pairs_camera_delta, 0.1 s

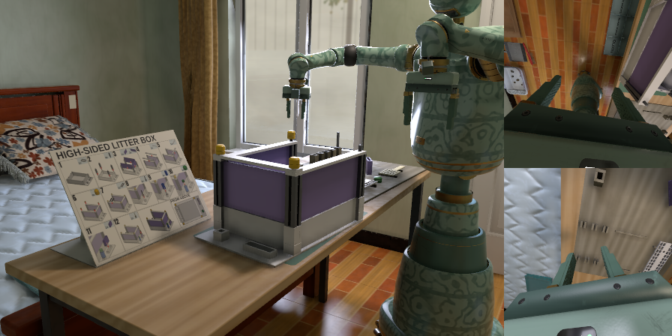R 182 -219 1919, -2 95 30, 97 9 -23, 48. L 434 -113 1131, 0 97 23, -74 -16 65, 95. Base. Camera 1265, 0 -97 -23

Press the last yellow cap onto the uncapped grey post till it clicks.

R: position x=+0 y=+0 z=-1 | L: position x=+0 y=+0 z=+0
